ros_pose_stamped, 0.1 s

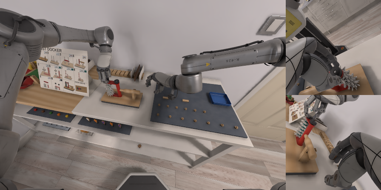R 577 -52 134, 31 28 -91, 66 62 42, 40, tips 14 23 134, 26 79 135, 7 79 136, -11 43 71. L 630 220 158, 0 0 -100, 100 -2 0, 20, tips 15 -32 134, 26 -68 135, 6 -68 135, -11 -46 60. Base. Head 0 46. Camera 137 0 531, 70 0 -72, 0 -100 0
right_pose: {position: {x: 0.5770, y: -0.0522, z: 0.1338}, orientation: {x: 0.388, y: 0.896, z: 0.196, w: 0.089}}
right_gripper: {position: 0.0397}
right_thumb: {thumb_x: 0.0140, thumb_y: 0.0228, thumb_z: 0.1342}
right_index: {index_x: 0.0259, index_y: 0.0788, index_z: 0.1354}
right_middle: {middle_x: 0.0067, middle_y: 0.0786, middle_z: 0.1358}
right_ring: {ring_x: -0.0108, ring_y: 0.0431, ring_z: 0.0713}
left_pose: {position: {x: 0.6300, y: 0.2197, z: 0.1584}, orientation: {x: 0.714, y: 0.700, z: -0.001, w: 0.001}}
left_gripper: {position: 0.0200}
left_thumb: {thumb_x: 0.0155, thumb_y: -0.0318, thumb_z: 0.1339}
left_index: {index_x: 0.0262, index_y: -0.0682, index_z: 0.1354}
left_middle: {middle_x: 0.0063, middle_y: -0.0679, middle_z: 0.1350}
left_ring: {ring_x: -0.0107, ring_y: -0.0462, ring_z: 0.0601}
base: {forward: 0.0000, left: 0.0000, turn_left: 0.000}
head: {pan: 0.002, tilt: 0.797}

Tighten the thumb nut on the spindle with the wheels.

right_pose: {position: {x: 0.5769, y: -0.0522, z: 0.1339}, orientation: {x: 0.387, y: 0.896, z: 0.196, w: 0.089}}
right_gripper: {position: 0.0400}
right_thumb: {thumb_x: 0.0141, thumb_y: 0.0223, thumb_z: 0.1342}
right_ring: {ring_x: -0.0108, ring_y: 0.0431, ring_z: 0.0714}
left_pose: {position: {x: 0.6305, y: 0.2195, z: 0.1585}, orientation: {x: 0.753, y: 0.658, z: -0.001, w: 0.000}}
left_gripper: {position: 0.0055}
left_thumb: {thumb_x: 0.0195, thumb_y: -0.0682, thumb_z: 0.1184}
left_index: {index_x: 0.0227, index_y: -0.0495, index_z: 0.1283}
left_middle: {middle_x: 0.0059, middle_y: -0.0501, middle_z: 0.1270}
left_ring: {ring_x: -0.0106, ring_y: -0.0460, ring_z: 0.0604}
base: {forward: 0.0001, left: 0.0002, turn_left: 0.000}
head: {pan: 0.003, tilt: 0.797}
